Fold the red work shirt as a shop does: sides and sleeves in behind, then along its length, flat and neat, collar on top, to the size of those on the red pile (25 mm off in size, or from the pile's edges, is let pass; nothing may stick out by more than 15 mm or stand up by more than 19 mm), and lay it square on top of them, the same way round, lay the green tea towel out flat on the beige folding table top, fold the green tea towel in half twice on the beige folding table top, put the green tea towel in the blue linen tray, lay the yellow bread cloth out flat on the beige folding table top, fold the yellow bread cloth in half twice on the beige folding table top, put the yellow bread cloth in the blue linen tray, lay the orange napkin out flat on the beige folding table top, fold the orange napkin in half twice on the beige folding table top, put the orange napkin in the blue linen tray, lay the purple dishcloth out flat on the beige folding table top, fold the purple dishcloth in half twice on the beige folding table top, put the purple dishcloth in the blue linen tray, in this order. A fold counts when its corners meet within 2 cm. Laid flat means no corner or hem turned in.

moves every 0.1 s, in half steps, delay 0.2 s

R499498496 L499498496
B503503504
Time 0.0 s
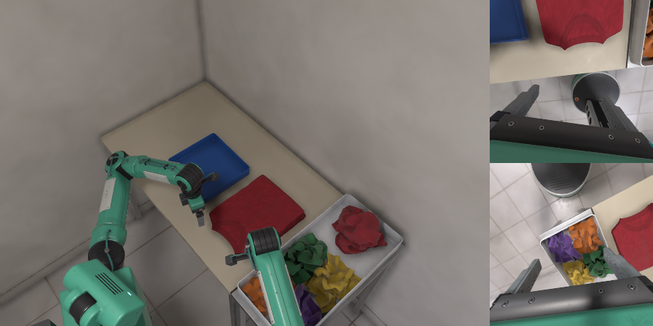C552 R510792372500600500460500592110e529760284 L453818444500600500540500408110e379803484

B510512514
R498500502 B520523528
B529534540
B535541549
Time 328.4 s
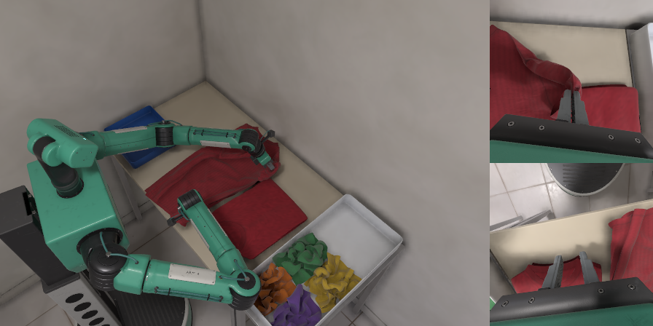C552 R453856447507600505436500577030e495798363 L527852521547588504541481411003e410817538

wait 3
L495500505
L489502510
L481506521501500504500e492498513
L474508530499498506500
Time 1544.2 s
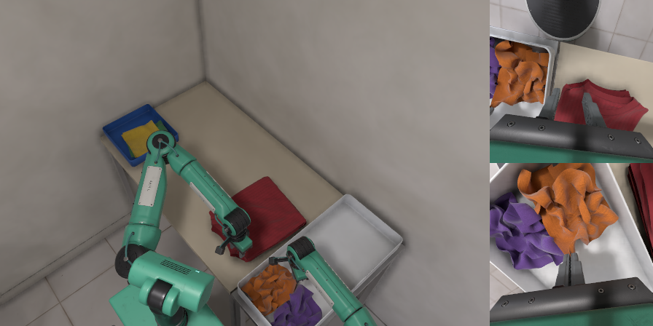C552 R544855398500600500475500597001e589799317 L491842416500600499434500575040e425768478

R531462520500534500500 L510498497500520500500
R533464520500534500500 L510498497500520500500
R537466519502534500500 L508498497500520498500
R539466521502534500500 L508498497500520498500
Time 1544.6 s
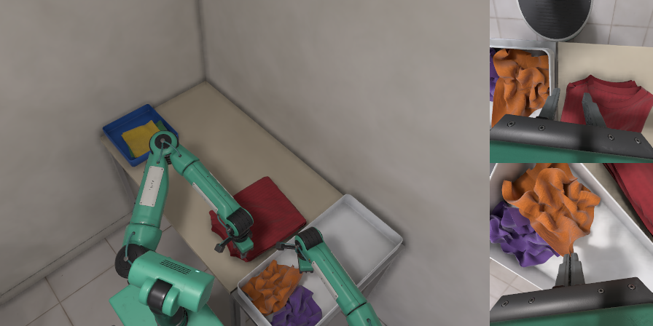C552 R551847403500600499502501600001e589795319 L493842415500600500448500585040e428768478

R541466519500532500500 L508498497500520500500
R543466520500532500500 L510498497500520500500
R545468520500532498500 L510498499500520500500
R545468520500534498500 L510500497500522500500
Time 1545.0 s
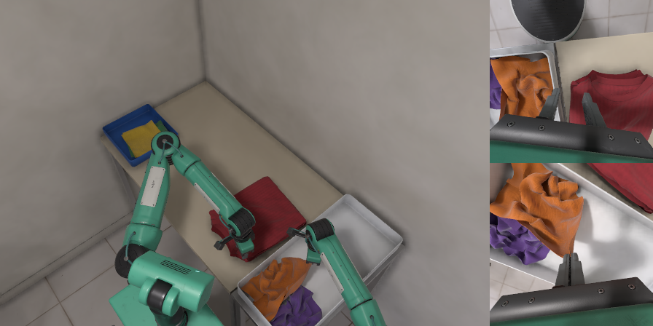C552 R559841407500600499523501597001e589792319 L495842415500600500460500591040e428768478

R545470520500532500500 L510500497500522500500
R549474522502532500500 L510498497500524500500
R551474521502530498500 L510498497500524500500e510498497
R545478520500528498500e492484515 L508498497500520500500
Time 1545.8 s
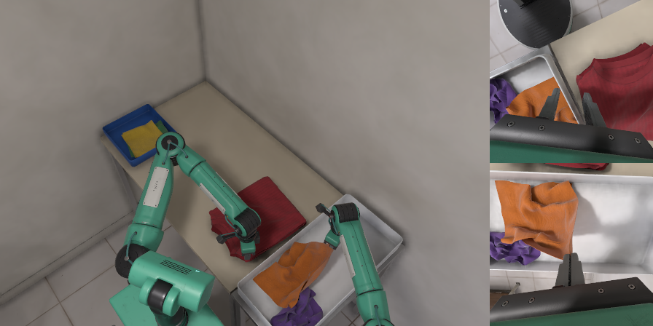C552 R578831416500600499562501579001e587786324 L499842415499600499488501599040e432768477

R502496498
hold
hold
hold
hold
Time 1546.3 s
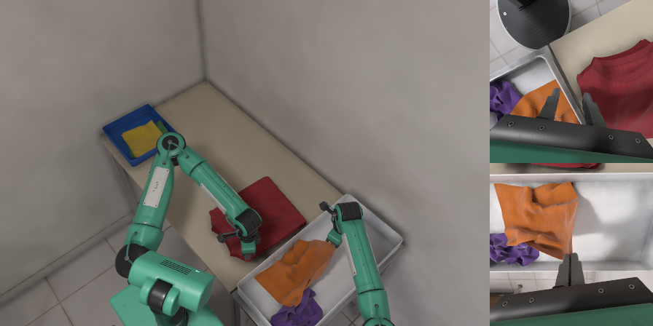C552 R579831417500600500564500577001e586785324 L500842415499600499491501600040e433769477

hold
R504500497500502500500 L504498499502502498500
R508500497500504500500 L510498503
R518502496500504500500 L519500507500504500500
R525506495500506500500 L530500510
R533508493500508500500 L540500513500506500500
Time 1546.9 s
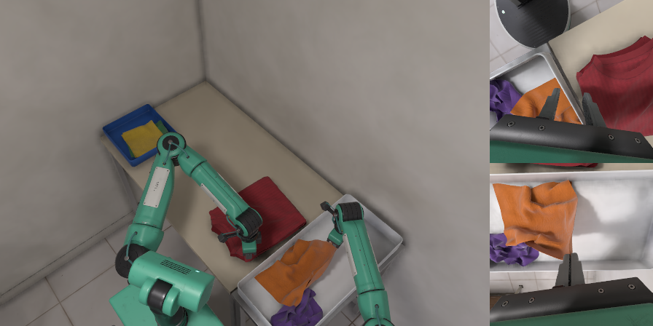C552 R581831417500600500565500576001e586785324 L501842416500600500492500600040e433769477

R539508491500508500500 L545498516500508500500
R541508490500510498500 L547498518500510500500
R541510492500510498500 L549498520500508500500
R537510493500510500500 L549500518502508500500
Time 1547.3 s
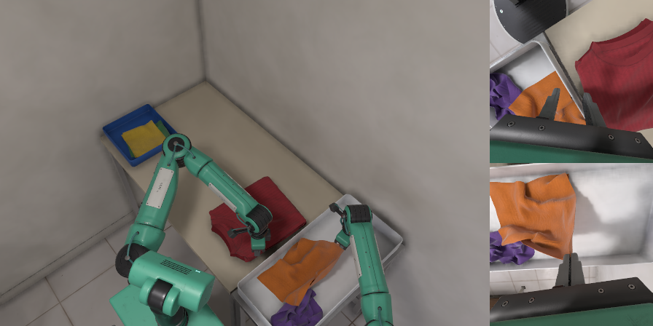C552 R589833416500600500570500572001e587787323 L511842420500600499498501600040e439770476

R537510491500510500500 L549502518502508500500
R535510491500508500500 L547504518500508498500e531504490
R533510491500508500500 L547506520500506498500
R531510492500508500500 L547508520500506498500
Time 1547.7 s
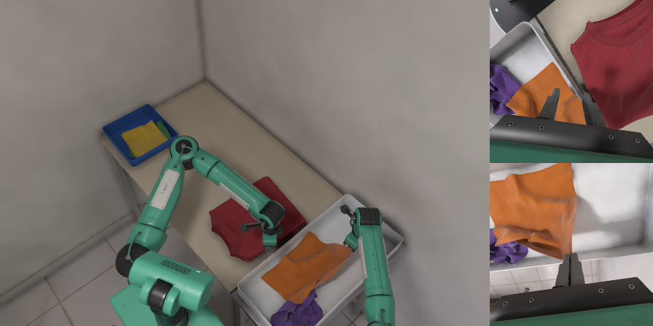C552 R597835415500600499574501567001e587787322 L520843423499600500503500600040e444771475

R529510490502508498500 L547510520500506500500
R529510490502506498500 L547510520502506500500
R529508490500506500500 L547510520502506500500
R527508492500508500500 L547510520500506498500
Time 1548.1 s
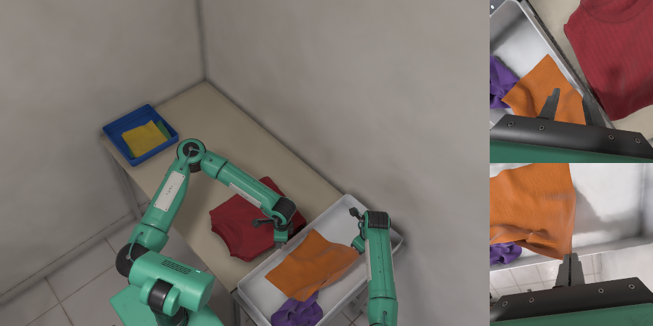C552 R604838413500600500578500563001e588789321 L532845428499600500508500600040e452773472

R527510492500508500500 L545510520500506498500
R523510493500506500500 L541508517
R519508491500504500500 L534506514502504500500
R513506492500504498500 L523504509
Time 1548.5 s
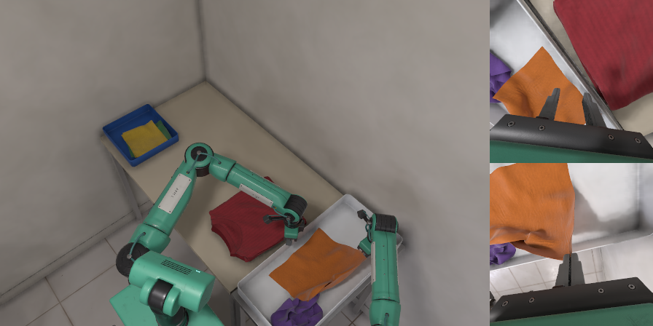C552 R610840412500600500580501559001e588790321 L541847432500600499512501599040e456776471

R507502495 L513502506500502498500
R502500498 L505500503
hold
hold
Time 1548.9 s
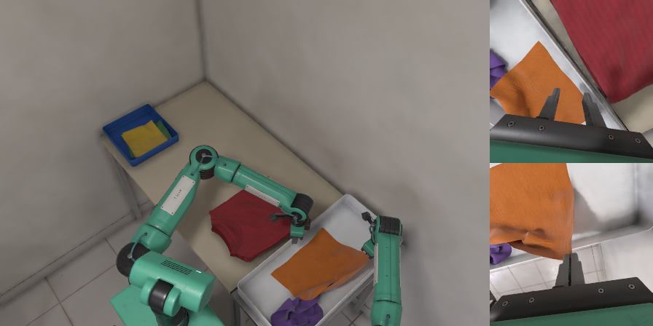C552 R613842411500600500582500558001e588791320 L545848434500600500513500599040e460777469

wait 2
L502500502500502500500
R498496498 L507502505
R499496494 L517506510500504500500
R499496492 L528508514500508500500
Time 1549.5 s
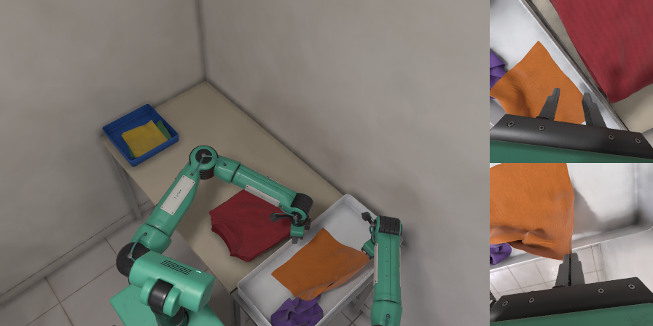C552 R613842411500600499582500558001e588791320 L546849435500600500514500599040e461778469

R501496490 L537512521500510500500
R501496490 L542514527502510500500
R500496488 L544514528502510500500
R500494488 L546514528500510500500
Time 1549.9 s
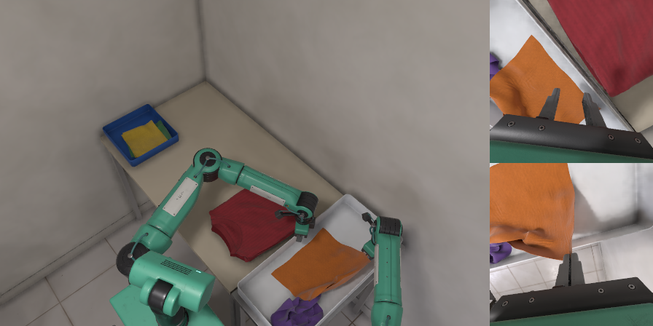C552 R613842409500600500582500558001e589791319 L551850438500600499519501598040e464780467

R500494488 L546516526500512498500
R501494490 L544518526500512498500
R501496490 L542520527502512500500
R499496490 L539524523502512500500
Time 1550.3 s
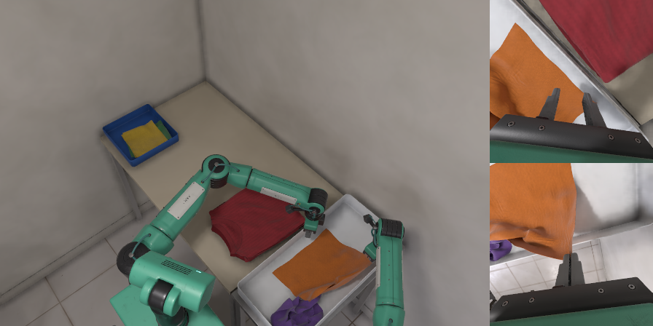C552 R614841407500600500582500558001e590790316 L563855444500600499528501596040e473785462

R500496488 L537530519500512498500
R500496488 L537532519500512498500
R498494488 L537536517502514500500
R499496490 L536536515502514500500
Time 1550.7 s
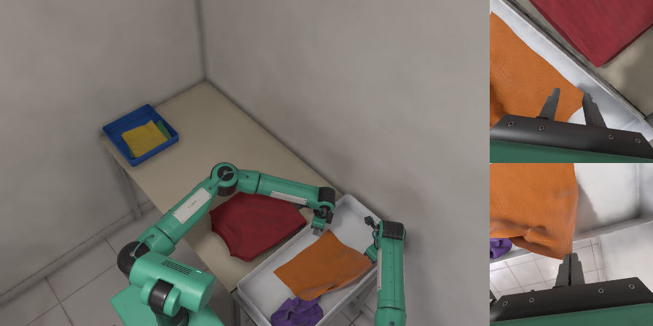C552 R614841405500600500582500558001e590790315 L570859449499600499535501594040e479789458

R501496490 L530532512500512498500
R499496492 L526526511500510498500
R497496494 L515516508
L509508505502504500500
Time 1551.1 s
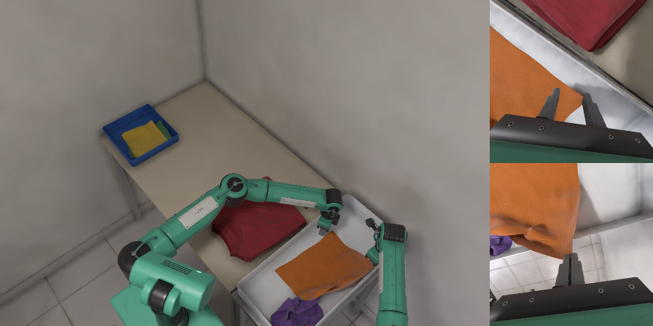C552 R615840403500600500582500558001e591790313 L578867452499600499544501590040e486796451

R498498498 L503504504
hold
hold
L496496501500500498500
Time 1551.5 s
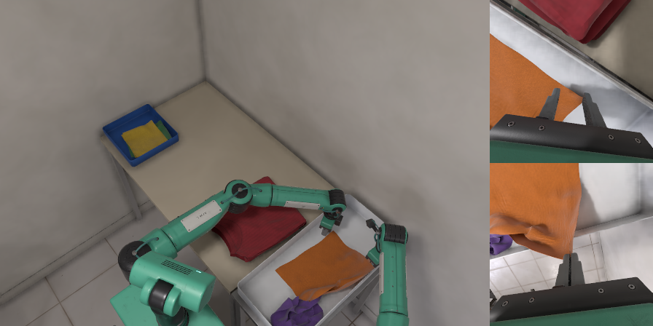C552 R615840402500600500582500558001e591790312 L581870454499600500547501588040e490798447

hold
hold
hold
hold
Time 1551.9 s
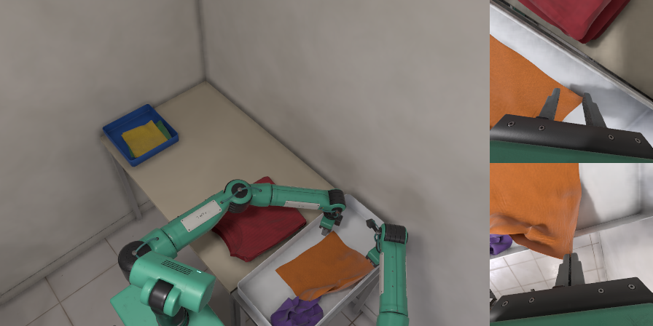C552 R615840402500600500582500558001e591790312 L581870454500600500547500588040e489798447

L496498499
R496496501 L494498499
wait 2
R496498499
hold
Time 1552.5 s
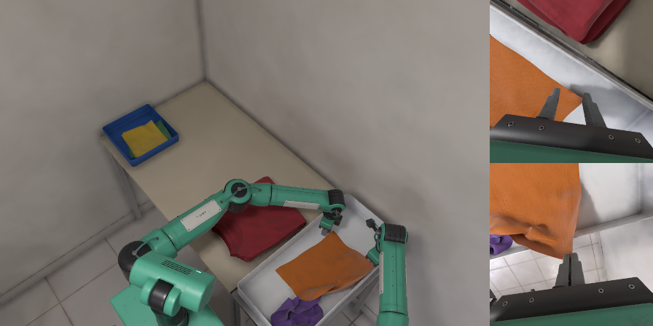C552 R615840403500600500582500558001e591790312 L581870454500600500547500588040e489798448

R496498499
R494498497 L497498496500498500500
R489496491
R484496488 L497500494500496500500
R480496485 L497500492500494500500
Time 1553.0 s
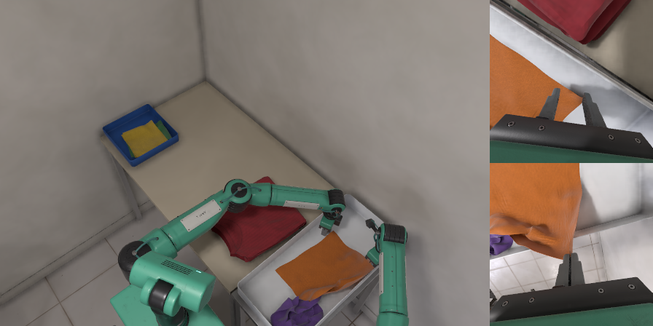C552 R614840402500600500582500558001e591790311 L581870453500600500546500589040e489798447

R477496481 L499502490500492500500
R475496479 L499502490500492500500
R473496479500500502500 L498500488500492500500
R473496479 L499500490500492500500
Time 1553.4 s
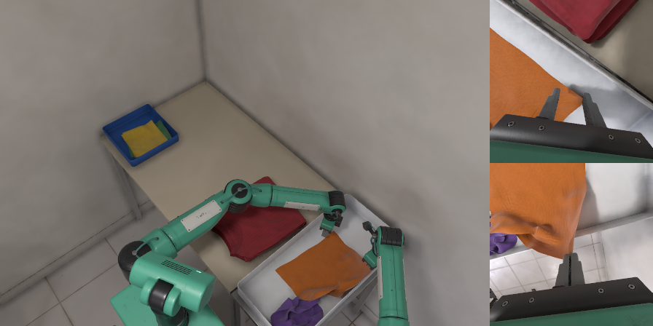C552 R611840399500600500582500558001e592790308 L581871452500600500543500590040e489798447

R473496481 L499500490500492500500
R475498481 L499502490500494500500
R477498483 L499500492500494498500
R482498486 L497500494
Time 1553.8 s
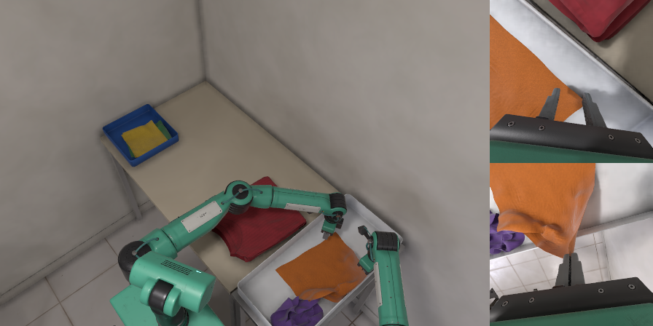C552 R605839395500600500582500558001e593790302 L582871450499600500537501593040e490799446

R487496492 L497500496500496500500
R491498495
hold
hold
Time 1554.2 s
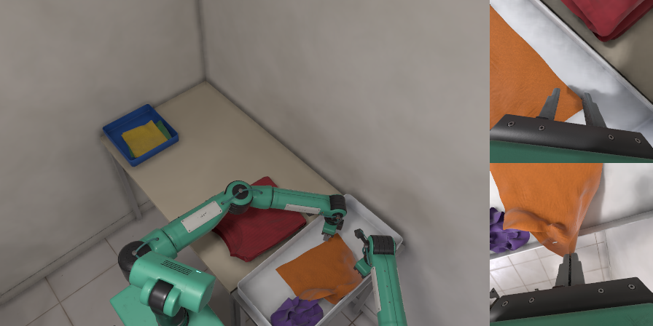C552 R602839392500600500582500558001e593791300 L582872449500600500534500594040e490799446

L496496499
hold
hold
R496496503 L494498503 B500500499
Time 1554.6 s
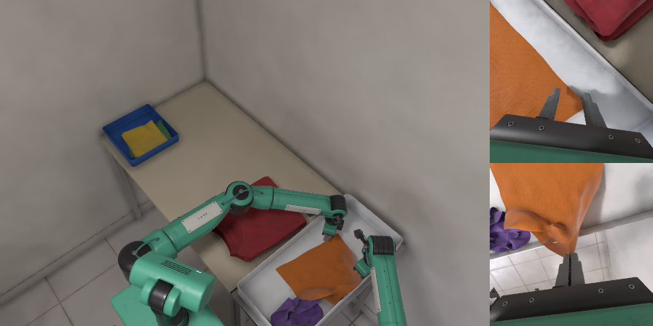C552 R602839392499600500582501558001e593791299 L582872449500600500534501594040e490799446

R493498509 L489498508 B500500497
R490498515500498500500 L484498514500498500500 B500500493
R487498522500496498500 L479498521500496500500 B500500490
R484496530500494498500 L473498526500494500500 B500500487
R481498537500494500500 L468498531500492500500e479492523 B500499484
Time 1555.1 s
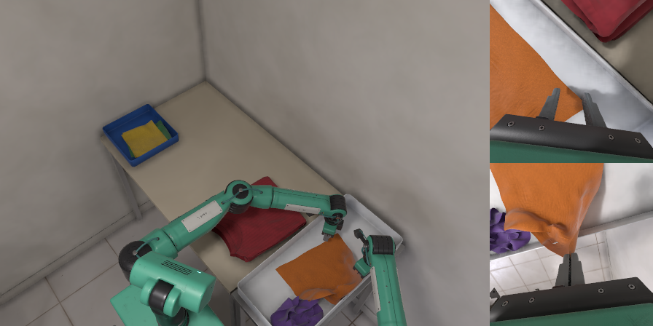C552 R602839392499600500582501558001e593791300 L582872449499600500534501594040e490799447

R479498541500494500500e492496544 L464498535500492498500 B500499481
R476498546500492500500 L461498540500492500500e470496530 B499500479
R475496550502490500500 L457496542500492500500 B499500478
R473500550500490500500 L454502545500492500500 B499500477
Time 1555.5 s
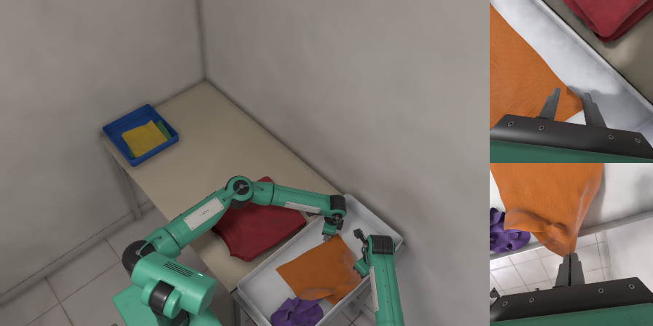C552 R602840392500600499582501558001e591791300 L582872449500600500534500594040e491796451

R477494552500492500500 L458494546500490500500 B500500477
R476498550500492500500 L457498542500490500500 B500500477
R476500548502492498500 L459498542500492500500 B500499478
R478498543502492498500 L461498540500492500500 B500499480
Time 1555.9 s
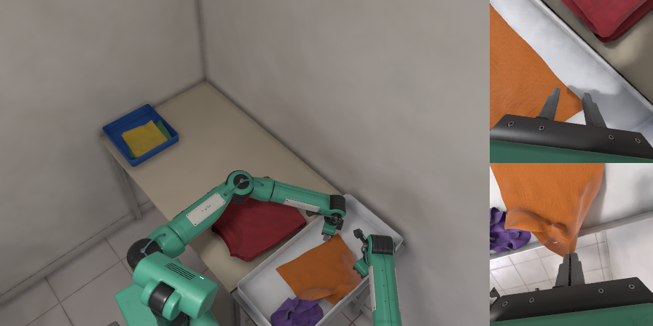C552 R602839392499600499582501558001e587790300 L582872449500600500534500594040e491795456

R479498539500492500500 L466498535500492500500 B500500482
R483498535500494500500 L470498530500494500500 B500500484
R484498528500496500500 L475498524500496500500 B500500487
R489498520502496500500 L480498517500496500500 B500500490
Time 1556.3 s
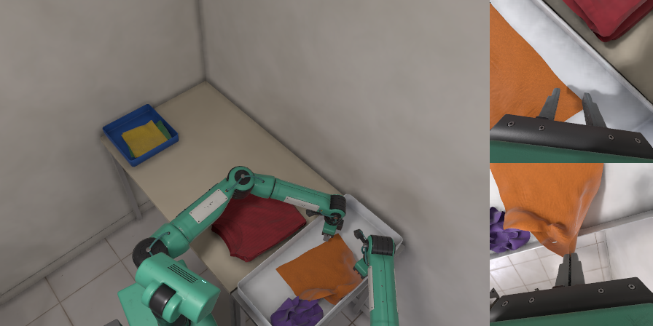C552 R602839392500600500582500558001e584790301 L582872449500600500534500594040e491794460

R493498511 L487498510 B500500493
R497498505
hold
hold
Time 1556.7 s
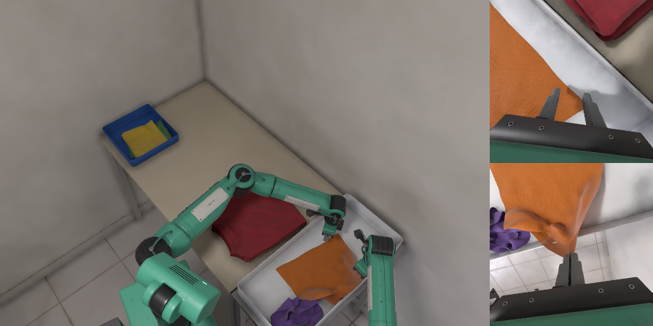C552 R602839392500600500582500558001e582790300 L582872449500600500534500594040e492794461

hold
L502498500
L506500503
L515500506
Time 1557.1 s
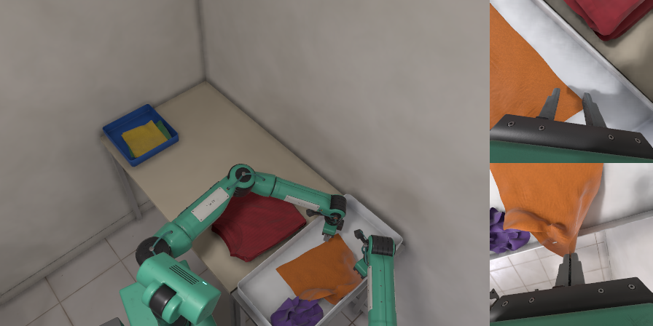C552 R602839392500600500582500558001e582790301 L583872449500600500534500594040e492794461

L523502509
L530502512
L534504512
L534506512
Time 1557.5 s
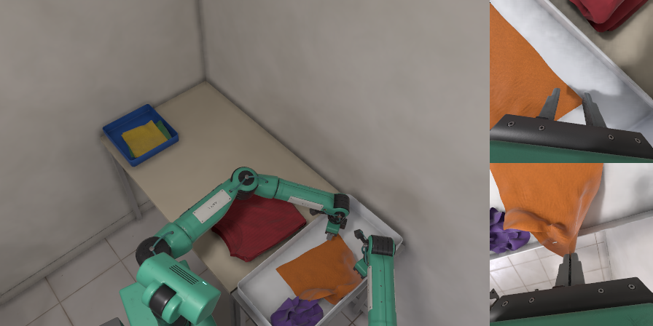C552 R602839392500600500582500558001e582790301 L587873451500600499534501594040e496796458

L530510510
L523514507
L517516504
L510512501
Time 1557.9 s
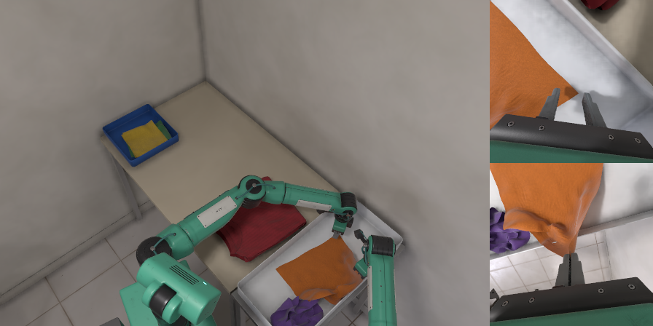C552 R602839392500600500582500558001e582790301 L594875453500600499534501594040e502799451

L504508497502500500500
L500504498
hold
hold
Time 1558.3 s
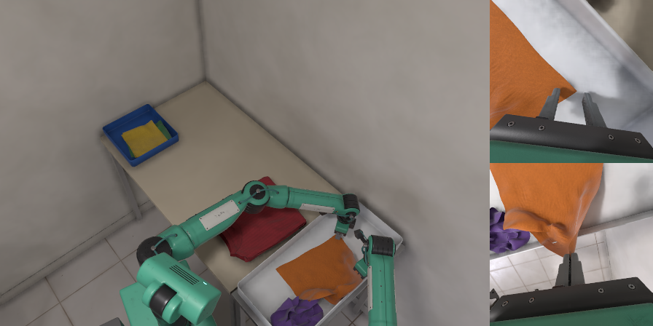C552 R602839392500600500582500558001e582790301 L596878453500600500534500594040e504801448

hold
L498502498
L498508498498500500500
L498512498496500501500
L498510498
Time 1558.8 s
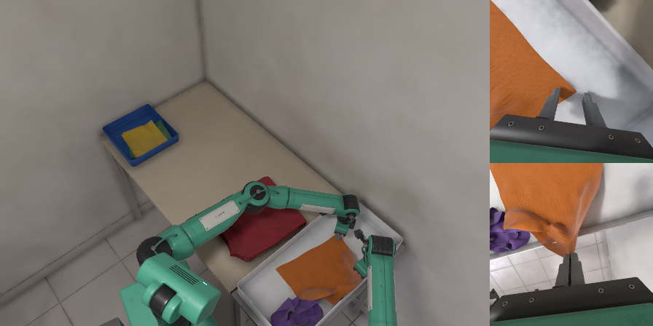C552 R602839392500600500582500558001e582790301 L596879454500600500534500594040e505802448

L498506498498500500500
hold
hold
hold
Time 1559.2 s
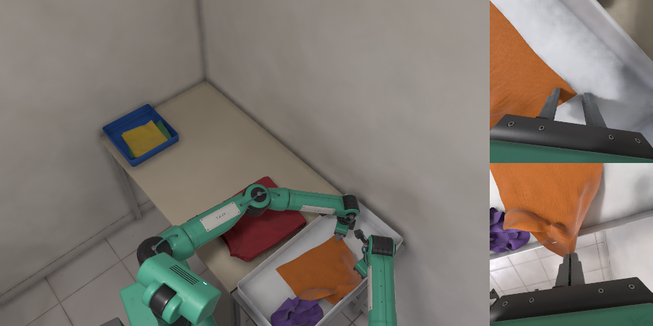C552 R602839392500600500582500558001e582790301 L596881453499600497534503594040e505804447

L496500499
L496506499
L496512499
L498512498
L498514498
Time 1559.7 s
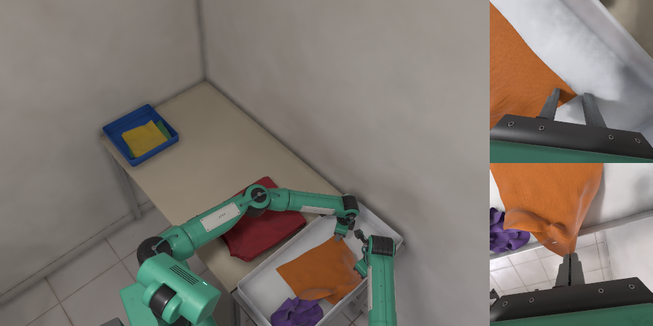C552 R602839392500600500582500558001e582790301 L596882453499600498534503594040e505804447

hold
hold
L498512498
hold
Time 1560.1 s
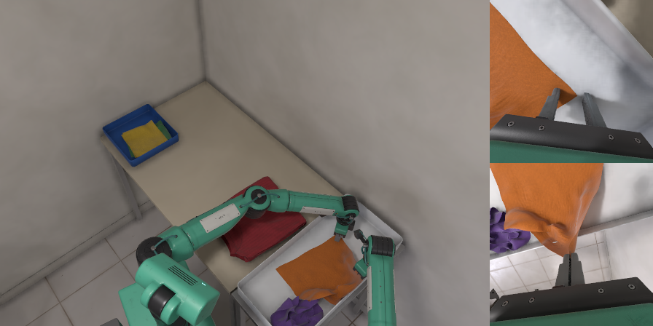C552 R602839392500600500582500558001e582790301 L596882453499600498534502594040e506805446

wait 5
L495510497500500500495
L495510495
L495510495502500500496
L495510493
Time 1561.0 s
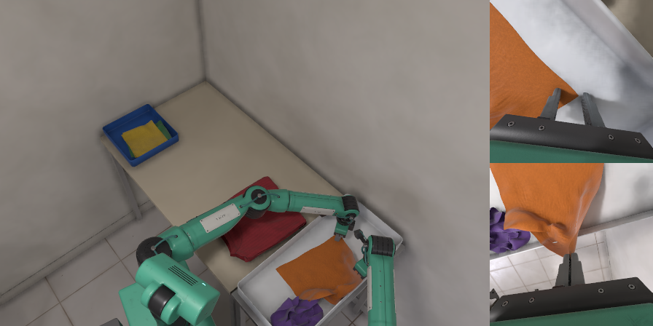C552 R602839392500600500582500558001e582790301 L596882453499600498534503594035e506805446

L495510493500500500496
L495510491
L493510493498500502496
L493510491
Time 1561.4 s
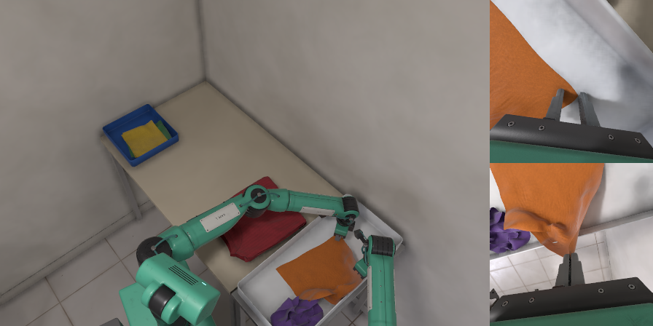C552 R602839392500600500582500558001e582790301 L596882452499600498534502594027e505804447

L493510493500500500495
L493512493500500500500
L495510493498500500496
L493510491498500502500
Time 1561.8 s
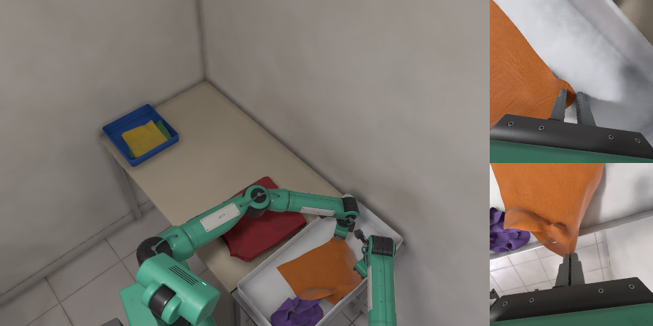C552 R602839392500600500582500558001e582790301 L595882451499600497534503594017e505804447

L493512493498500502496
L493512491
L495510493496500503497
L495510491494500503500
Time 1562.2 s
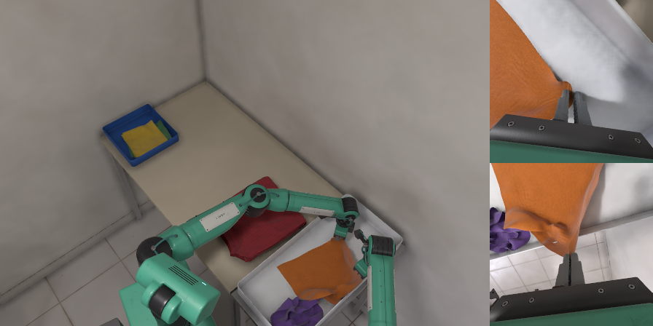C552 R602839392500600500582500558001e582790301 L595882450498600496534505594009e505804447

L495512493494500503495
L493512495494502503500
hold
L495510497496500503500
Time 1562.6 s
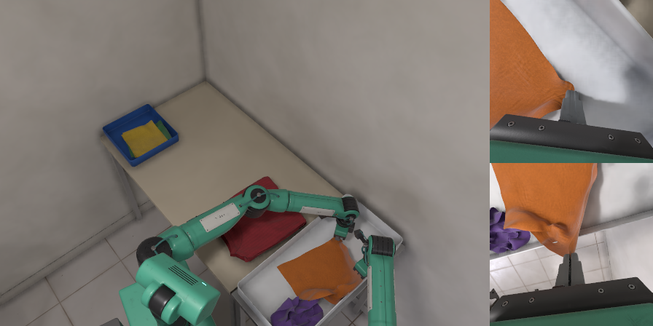C552 R602839392500600500582500558001e582790301 L595882449497600493533508594000e505805446

hold
hold
hold
L494506497
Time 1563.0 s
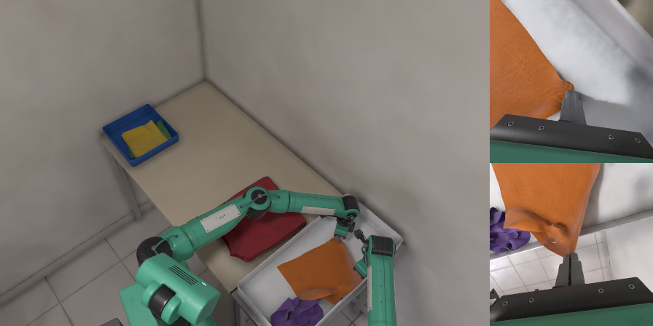C552 R602839392500600500582500558001e582790301 L595882449496599490534510594000e506806445

L495504497
L496502499
L496500499
hold
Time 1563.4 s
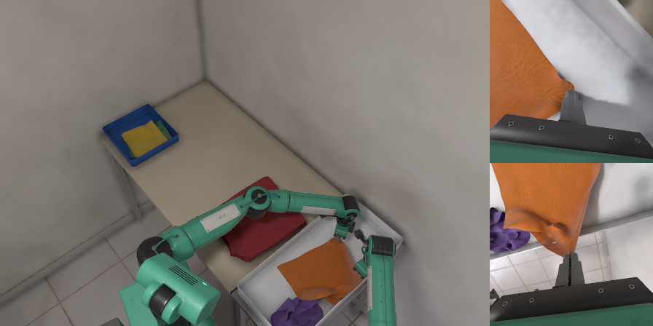C552 R602839392500600500582500558001e582790301 L595882449496599490534511594000e506806446

L496498499
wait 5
R498500500 L496498499502500498500
R498502500 L496496499504500497514
R496506503 L498490498508500497509
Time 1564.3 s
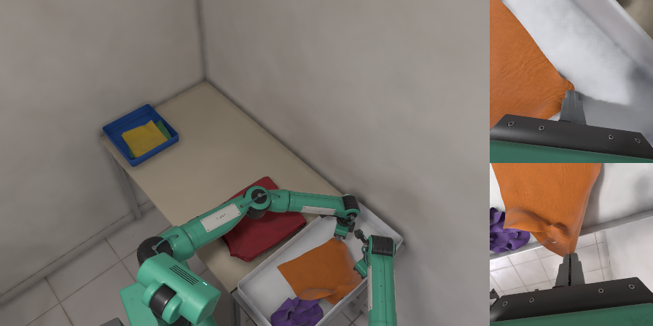C552 R602839392500600500582500558001e582790301 L595882449496599490534511594000e506805446

R497508505 L497486496512500496511
R497510506 L497486494513500494500
R497512508 L495488495511500494526
R495512509 L495488495
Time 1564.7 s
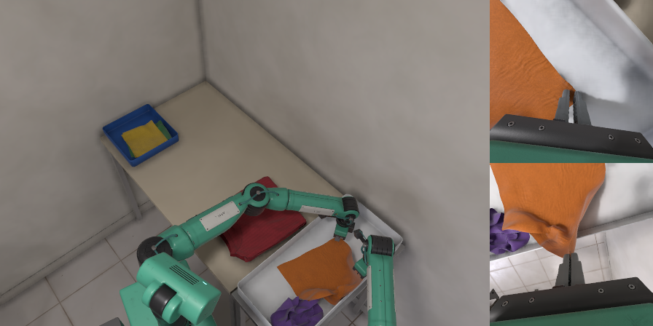C552 R602841393500600500582500558001e582791301 L594880449498600495534505594008e504803448

R497512508 L495488493502500500512
R499510508 L495492493
R499508508 L495494495500500500504
R497504505 L495494497
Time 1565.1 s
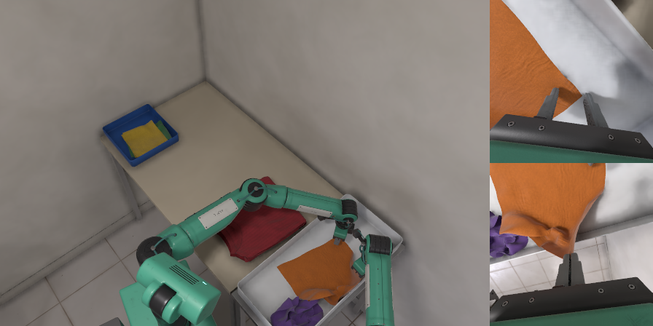C552 R602843395500600500582500558001e581792303 L594878448500600500534499594046e503800450

R496502503
L497496496
hold
hold
